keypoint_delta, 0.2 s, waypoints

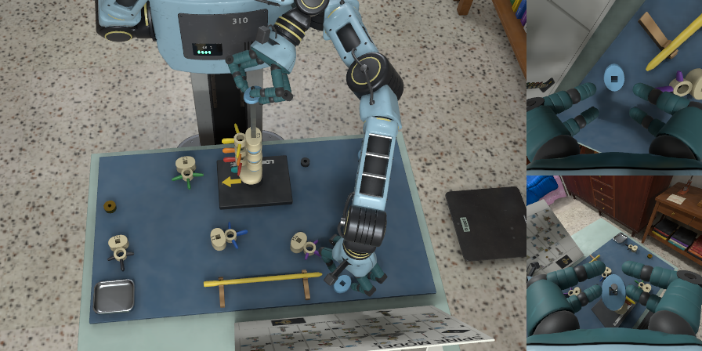R -28 875 714, -54 54 -65, -77 0 64, 17, tips 19 -17 107, 19 16 106, -19 22 109, -19 -23 109. L 189 1177 489, 0 100 0, -73 0 69, 41, tips 19 29 113, 19 -29 113, -19 -28 113, -19 28 113. Base. Camera 1219, 1 85 53, 100 -1 0

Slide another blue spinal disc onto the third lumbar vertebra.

R498499502514499492501499498t500497502i500504503m500498501r500505500 L500500500500500500500500500t500500500i500500500m500500500r500500500 B500500500
